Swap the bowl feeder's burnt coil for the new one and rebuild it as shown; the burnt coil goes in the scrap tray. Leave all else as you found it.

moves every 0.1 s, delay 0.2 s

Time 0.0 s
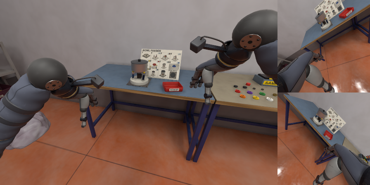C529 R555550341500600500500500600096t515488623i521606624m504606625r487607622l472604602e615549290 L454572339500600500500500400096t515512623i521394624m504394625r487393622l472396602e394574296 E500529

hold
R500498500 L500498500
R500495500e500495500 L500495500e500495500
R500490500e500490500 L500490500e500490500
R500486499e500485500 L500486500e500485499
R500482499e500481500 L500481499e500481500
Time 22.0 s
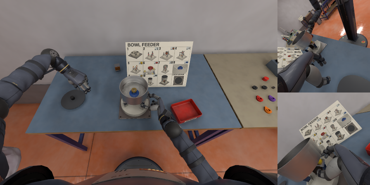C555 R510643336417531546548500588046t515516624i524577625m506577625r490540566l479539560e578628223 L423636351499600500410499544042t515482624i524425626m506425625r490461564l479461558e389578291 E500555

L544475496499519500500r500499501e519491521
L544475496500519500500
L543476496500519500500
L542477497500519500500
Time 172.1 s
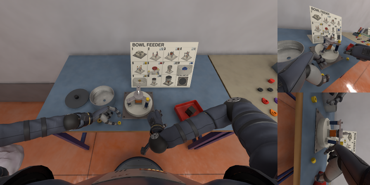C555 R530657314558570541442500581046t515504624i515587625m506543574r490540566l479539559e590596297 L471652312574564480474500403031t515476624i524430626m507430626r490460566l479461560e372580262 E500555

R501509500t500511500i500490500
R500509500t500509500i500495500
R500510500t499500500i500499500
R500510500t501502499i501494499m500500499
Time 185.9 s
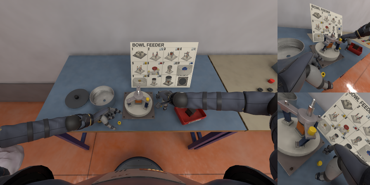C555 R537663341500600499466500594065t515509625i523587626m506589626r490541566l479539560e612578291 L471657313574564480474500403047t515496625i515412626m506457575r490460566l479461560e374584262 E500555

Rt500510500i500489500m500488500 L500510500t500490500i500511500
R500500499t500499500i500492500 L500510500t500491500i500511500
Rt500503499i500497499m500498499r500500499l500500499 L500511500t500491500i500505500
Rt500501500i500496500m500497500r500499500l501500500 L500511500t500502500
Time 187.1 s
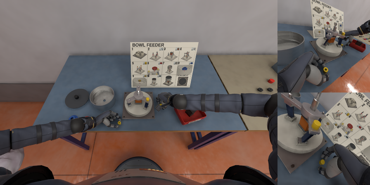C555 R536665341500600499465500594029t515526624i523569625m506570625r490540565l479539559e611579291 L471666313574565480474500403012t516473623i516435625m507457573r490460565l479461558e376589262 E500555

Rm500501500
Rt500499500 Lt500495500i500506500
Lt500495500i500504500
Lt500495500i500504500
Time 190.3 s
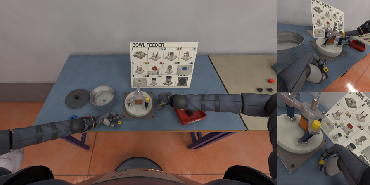C555 R536665341500600500465500594010t516533624i523559625m507558625r490540564l479539558e612579291 L471666313574565480475500403005t515468624i515439625m507456566r490458559l479459554e376589262 E500555

R500498501l500500498 L500500500
R500487501r500500497l500500498 L500497500501500502500
R499474501500499500500e506484502 L500494500502500505500
R496463502500495500500r500501497l500501498e506475505 L501493500502500508500t501496499i500504499m500501501r499500501
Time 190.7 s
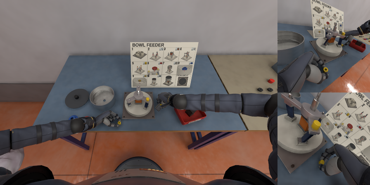C555 R536663341500600499465501594010t516534624i523559625m506558625r490540560l479539555e612578291 L471665313573566481475500403005t515468624i515439625m507456566r490458559l479459554e376589261 E500555

R492458504500490500500e505470507 L501494500502499511500l500500501
R487455506500486500500e502468509 L501496500503499513500
R483456508500483500500m500492497r499501499l500501498e498467511 L501497499504500515500m500500501r500500501
R477464511500482500500e491470515 L501497500504500517500
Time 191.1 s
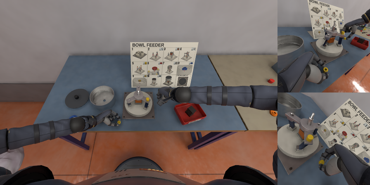C555 R534648343500600500456500590009t516534624i524559625m506558625r490541558l479540553e614566294 L471663313564575483476499403005t516468624i515439626m507456567r490458560l479459554e375587261 E500555

R470474515500482500500t500513496i499493498r500501499e479475522 L502497500504500518500
R463486518499482500500m500492496r500501499l500501499 L502497500504500518500
R458494521500482501500 L502497500504500517500
R456498521500482501500t500515495i499493497m500491496r500501499 L501499500504500517500
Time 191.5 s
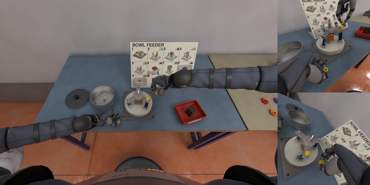C555 R520633349500600500431500572009t516534624i524559625m506557626r490542557l478541551e606555303 L470663313540591489476499403005t516468624i515439626m507456568r490458560l478459555e377588264 E500555

R458499520500483500500t500517495i498492497 L502499500504500517500e512508515
R466500516500486500500 L502499499504499518500
R477500511501491501500 L502499499505499519500
R489500505501495501500t501517494m499491495 L503500499505500518500
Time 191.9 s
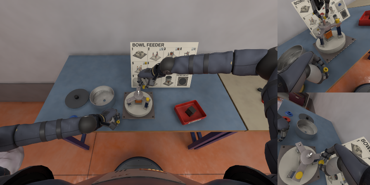C555 R504633357500600499416501555009t516534624i524559625m506557625r490543556l478542550e589553312 L470662313519598495476499403005t516468624i515439626m507456568r490458560l478459555e382592269 E500555

L503500500504500518500
L502501500504500518500
L502502500504500518500e525513517
L502502499504499518500
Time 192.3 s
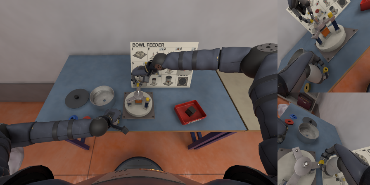C555 R500633359500600500413500549009t516534624i523559625m506557625r490543556l478542550e586554314 L470662313488599502477499403005t516468624i515439626m507456568r490458560l478459555e391599276 E500555

L502502500504499518500
L502502499504500518500
L502502499504500518500
L502503499504499517500
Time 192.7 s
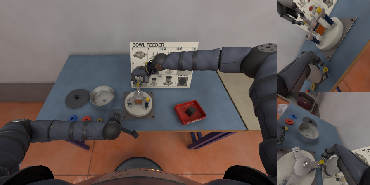C555 R500633359500600500413500549009t516534624i523559625m506557625r490543556l478542550e587554313 L470663313465594507478499402005t516468624i515439626m507456568r490458560l478459555e402604281 E500555

L502503500504499516500e526508511
L501502500503500513500
L500501500502500509500
L500501500501500505500
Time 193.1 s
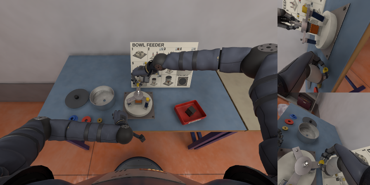C555 R500633359500600500413500549009t516534624i523559625m506557625r490543556l478542550e587554313 L469664313443582512479500402005t516468624i515439626m507456568r490458560l478459555e413608286 E500555

hold
hold
R501504500 L500501500t500497499i501505498
R502508500t500516494 L500502500
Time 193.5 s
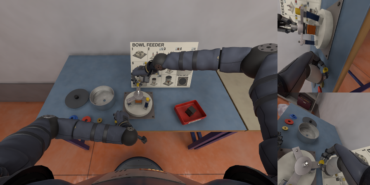C555 R500633359500600500413500549009t516534624i523559625m506557625r490543556l478542550e587554313 L469664313438578513479500402005t516468624i515439626m507456568r490458560l478459555e415609286 E500555

R502509500 L500503500
R501507501 L500503500
R500506500
R500507499
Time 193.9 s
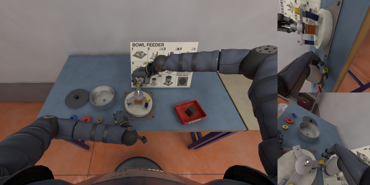C555 R501636359499600500413499549009t516534624i523559625m506557625r490543556l478542550e586556313 L469665314439578513479500402005t515469624i516440625m507456568r490458560l478459555e415609286 E500555

R500507500e497501501
R500505500
R500503500
R500501500 L500501500
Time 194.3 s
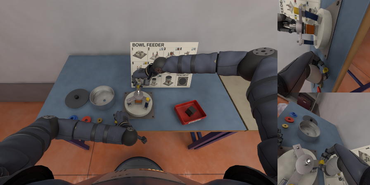C555 R500638359499600500413499549009t515534624i523559625m506557625r490543556l478542550e586557314 L469665314439578513479500402005t515469624i516440625m507456568r490458560l478459555e415609286 E500555

hold
hold
hold
Rt500508498i500496499m500495498 Lt500498500i500502500
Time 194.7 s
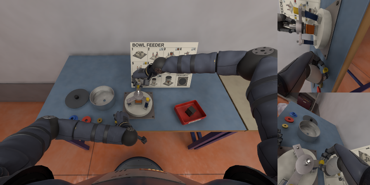C555 R500638359499600500413499549009t515534624i523559625m506557625r490543556l478542550e586557314 L469665313439578513479500402005t515469624i516440625m507456568r490458560l478459555e415609286 E500555

R501500500500499500500t500499500i500499500m500499500 Lt500499500i500501500
Rt500498500i500502500m500502500 Lt500502500i500499500
R500500500499500500500t500498500i499503500m500503500 Lt500503500i500497500
Rt500497500i500504500m500504500 Lt500504500i500496500
R500499500500500500500t500493500i500508500m500509500r500499502l500499501 Lt500507500i500492500m500500502r500500501l500501501
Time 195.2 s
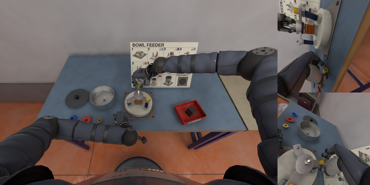C555 R501638359499600500413500549013t516532624i523561625m506559625r490543556l478542550e586557313 L469665313439578513479500402008t515471624i516439625m507456568r490458560l478459555e415609286 E500555

Rt500493500i500508500m500510500r500497503l501498505 L499499500499500496500i499493500r500501503l500500502
R500497500i500506500r500498506l500498504 L498498500498500492500i499494500r500502503l500500502
R500489499500501500500r500499504l501498504 L497498500497500487500m499500504r500501503l500500502
R503480499500500500500m501501500r500500503l500499504 L497498500496500484500m499500502r500500502
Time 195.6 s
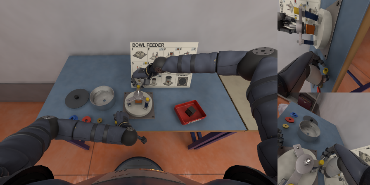C555 R501638359499600500413500549029t516525625i523569625m506569625r490540559l478540554e586557313 L469665313443581512479500402018t515477624i515430625m507456570r490460563l478460556e412608285 E500555

R516476496500496500500r500500502 L496498501496501483500m500500502r500500502l500500502
R530476492500493500500r500500502l500501503 L496498501496501483500m500500502e471486491
R540479490500491500500r500500502l501500502 L497498501496500483500l501500501e472485491
R544482490500489500500r500500502 L497498501496500483500r500500501l501501501
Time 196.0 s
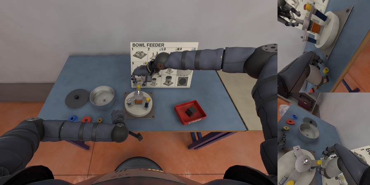C555 R508628357499600500410500544031t515524624i523570625m507570625r490540563l478539558e595552310 L469665313465593507478499403020t515477624i515429625m506457572r490460565l478460558e401604281 E500555

R545483489500488500500r500500502 L497499500496500483500m500500501
R545484489499489500500r500500502e531498477 L496499501496500482500
R544484490499489499500 L495499501496501482500
R541484490500490499500 L495500501496501483500
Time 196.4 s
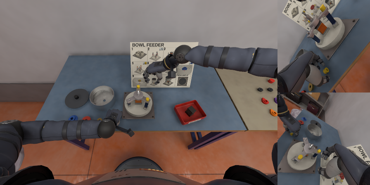C555 R524621353499600500405499531031t515524625i523570625m507570625r490540565l479539559e610551300 L468665314487599502478499403020t515478624i515429625m506457574r490460566l479461559e389597275 E500555

R532489492499492500500 L496501500496500483500
R522493495499495500500 L496501501496500483500
R510497498 L496501501496500483500
R502499499500499500500 L496501501496500482500
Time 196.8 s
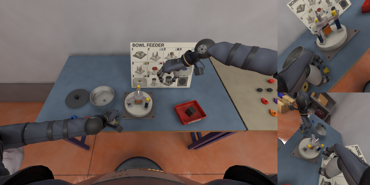C555 R540616350499600500402499518031t515524625i523570625m507570625r490540566l479539559e618552292 L467665314513599496477499403020t515478624i515429625m506457574r490460566l479461559e380591268 E500555

L496502501496500482500
R500500500 L496501501496501483500
L497502500496501483500
L497503501496500483500
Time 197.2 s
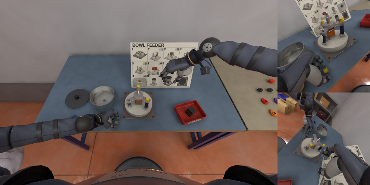C555 R541615349499600500401499517031t515524625i523570625m507570625r490540566l479539559e619552291 L467665314538592490476499403020t515478624i515429625m506457574r490460566l479461559e376587263 E500555

L497503501496500483500
L496502501496500483500
L497502501497500485500
L498502500498500489500
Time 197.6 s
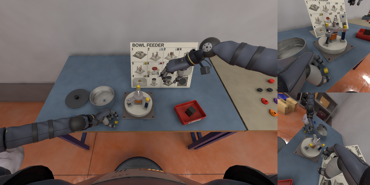C555 R541615349499600500401499517031t515524625i523570625m507570625r490540566l479539559e619552291 L466666314562577483475499403020t515478624i515429625m506457574r490460566l479461559e375586262 E500555

hold
hold
hold
Lt500496500i500504500
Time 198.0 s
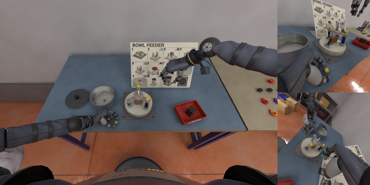C555 R541615349499600500401499517031t515524625i523570625m507570625r490540566l479539559e619552291 L466666314569570482475500403020t515478624i515429625m506457574r490460566l479461559e375586262 E500555

Lt500495500
Li500505500
Lt500496500i500505500
Lt500496500i500505500
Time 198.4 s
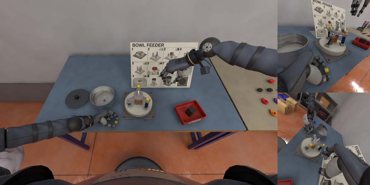C555 R541615349499600500401499517031t515524625i523570625m507570625r490540566l479539559e619552291 L466666314569570482475500403013t515473624i515433625m506457574r490460566l479461559e375586262 E500555

Lt499496500i500505500
Lt499496500i500505500
Lt500496500i501505500
Lt500495500i501505500
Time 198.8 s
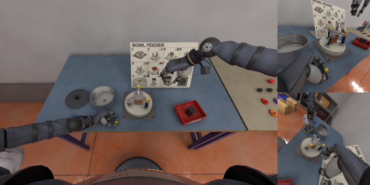C555 R541615349499600500401499517031t515524625i523570625m507570625r490540566l479539559e619552291 L466666314569570482475500403007t515469625i515438626m506457574r490460566l479461559e375586262 E500555

Lt500496499i501504499r500500499
Lt500494498i500506498m500500497r500500497l500500497
Lt500495498i500505498
Lt500493498i501506498m500500497r500500497
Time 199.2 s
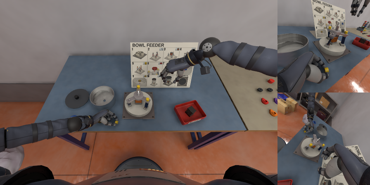C555 R541615349499600500401499517031t515524625i523570625m507570625r490540566l479539559e619552291 L466666314569570482475500403005t515469625i515440626m506457573r490460565l479461558e375586262 E500555

Li501506499m500500497r500499498l500499498
Lm500500497r500499498
hold
hold
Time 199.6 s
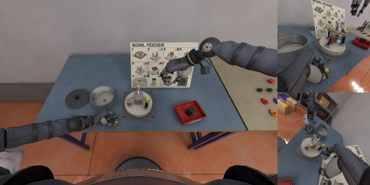C555 R541615349499600500401499517031t515524625i523570625m507570625r490540566l479539559e619552291 L466666314569570482475500403005t515468624i516440626m507456569r490460562l478460555e375586262 E500555

L500497500501501502500
L501494500502501505500
L501493500504502508500
L501495500505502510500
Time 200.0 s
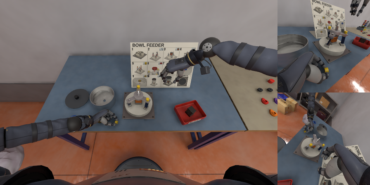C555 R541615349499600500401499517031t515524625i523570625m507570625r490540566l479539559e619552291 L466665314566573483474500403005t515468624i516440626m507456569r490459561l478460555e374585262 E500555

L501496501506502513500
L501497500506503515500e500497506
L501496500507503517500
L501496500507503517500
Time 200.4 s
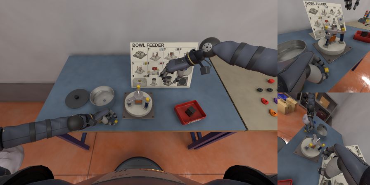C555 R541615349500600500401500517031t515524625i523570625m507570625r490540566l479539559e619552292 L466663315548587488470504405005t515468624i516440626m507456569r490459561l478460555e374584263 E500555

L502497500507503517500
L502498499507503517500
L502498499508504517500
L501499500508504517500e509506513
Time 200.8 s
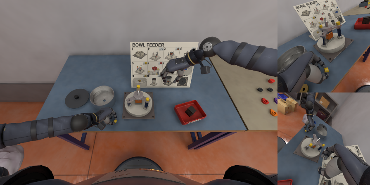C555 R541615349499600500401499517031t515524625i523570625m507570625r490540566l479539559e619552291 L465662315524597496464505407005t515468624i516440626m507456569r490459561l478460555e375585266 E500555

L502500500507503517500t502494499r500499499
L502500500507503517500
L502500499507503518500
L502501499508503518500
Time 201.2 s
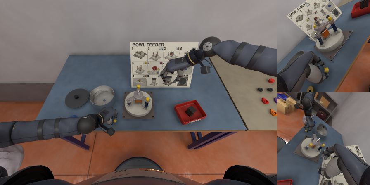C555 R541614349499600500401499517031t515524625i523570625m507570625r490540566l479539559e619551291 L465662315498600507458506409005t516468625i516440626m507457569r490459561l478460555e380588271 E500555

L502502499508503517500
L502502499507503517500
L502502499507503518500
L501502499507503518500e520512513
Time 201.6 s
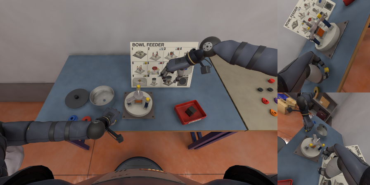C555 R541614349499600500401499517031t515524625i523570625m507570625r490540566l479539559e619551291 L465662315476596518453505412005t516468625i516440626m507457569r490459561l478460555e387594275 E500555

L501502500507503517500
L502503500507503517500
L501504499507503517500
L501503499507503516500
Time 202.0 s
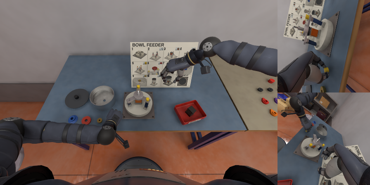C555 R541615349499600500401499517031t515524625i523570625m507570625r490540566l479539559e619552291 L464663316454584529448501414005t516468625i516440626m507457569r490459561l478460555e396600280 E500555

L501502499506503513500
L501502499504502509500
L500501500502501505500
hold
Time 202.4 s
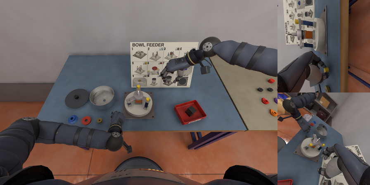C555 R541615349499600500401499517031t515524625i523570625m507570625r490540566l479539559e618552291 L464664316440570538445498416005t516468625i516440626m507457569r490459561l478460555e403604282 E500555

hold
hold
L500501500t499494499i501507498
L500503500
L500504500e502499502
